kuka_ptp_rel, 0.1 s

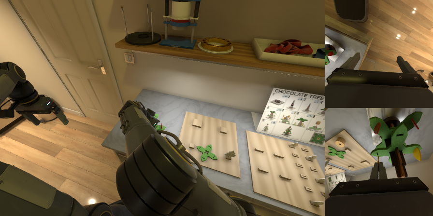R joints -79 59 -51 91 -10 53 85, 473 27 1059, 43 -38 -82, 66 75 1, 2. L joints 4 11 -25 78 -13 82 -28, 400 464 1163, 0 0 -100, 0 100 0, 110. Torso joints 569. Base. Camera 53 0 1586, 70 -2 -71, -3 -100 0

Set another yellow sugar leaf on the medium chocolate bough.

R: PTP_REL {A1 -0.05, A2 0.06, A3 0.01, A4 0.21, A5 0.02, A6 -0.21, A7 0.09}
R: GRIP(4.8)
